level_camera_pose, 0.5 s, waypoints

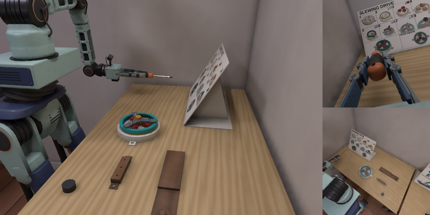R -103 354 1195, 99 8 -12, -12 0 -99, 31. Base. Camera 466, 0 42 91, 100 1 0
R474589549599508488488500401031 B500500500

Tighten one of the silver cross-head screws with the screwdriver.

R477584540597522488487501401020
